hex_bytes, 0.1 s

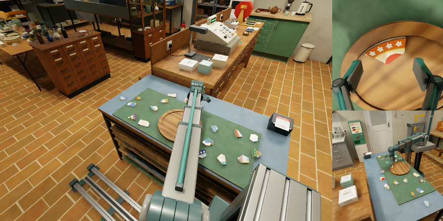R 178 727 748, 0 100 0, 16 0 -99, 81. Base. Camera 1601, 0 68 74, 100 0 0

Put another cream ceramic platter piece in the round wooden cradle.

6DA7D08057FF8006FE0A4800800800
